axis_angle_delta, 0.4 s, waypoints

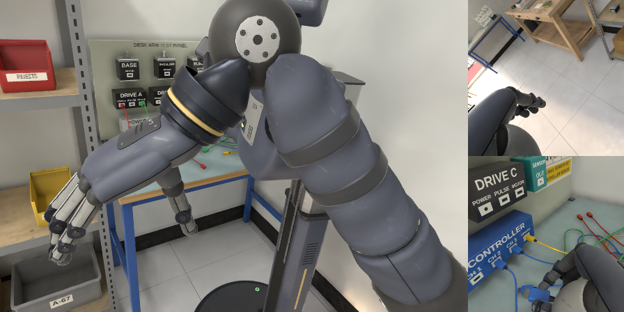R 188 -602 134, 37 -51 -78, -81 -59 0, 4, tips 16 33 124, 16 59 126, 7 45 63, -10 43 56, -22 42 51. L 389 470 442, 0 0 -100, -100 0 0, 96, tips 15 12 123, 21 -106 124, 4 -106 125, -13 -107 122, -28 -104 102. Base. Camera 360 731 666, -24 -86 -46, -97 22 9

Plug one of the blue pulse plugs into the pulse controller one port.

right position: 4.3 -6.8 -2.0; rotation: 0.04 0.04 -1.00 14.9; gripper: 0.0; thumb: 0.2 1.1 -0.3; index: 0.1 -1.1 -0.4; middle: 0.0 0.0 0.0; ring: 0.0 0.0 0.0; little: 0.1 0.0 0.1
left position: 0.0 0.0 0.0
base: 0.0 0.0 0.0
